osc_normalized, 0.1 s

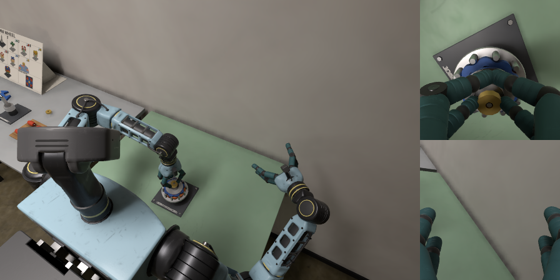R 518 -277 313, 66 72 -20, 72 -55 42, 112, tips 19 -66 131, 19 66 131, -19 66 131, -19 -66 131. L 378 68 96, 0 0 -100, 91 -41 0, 0, tips 18 7 126, 19 -3 124, -19 -19 131, -19 18 130. Base. Camera -54 -334 997, 59 31 -75, 50 -87 3

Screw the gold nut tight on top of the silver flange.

[0.000, 0.000, 0.000, 0.000, 0.000, 0.000, -1.00, 0.000, 0.000, 0.000, 0.000, 0.000, 0.000, 0.000, 0.000, 0.000, 0.000, 0.000, 0.000, 0.010, -0.017, -0.001, 0.011, 0.008, -0.321, 1.00, 0.000, 0.000, 0.000, 0.000, 0.000, 0.000, 0.000, 0.000, 0.000, 0.000, 0.000, 0.000, 0.000, 0.000, 0.000]
